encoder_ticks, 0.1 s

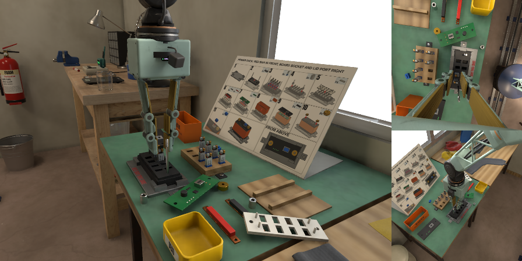R joints 13 47 97 0 36 -102, 831 -178 80, 0 0 -100, -100 0 0, 25. Torso joints 155. Camera 620 -736 325, 46 82 -34, 88 -48 2
2191,2585,3148,2048,2460,883,25,155

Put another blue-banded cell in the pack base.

2190,2579,3147,2048,2467,883,25,155
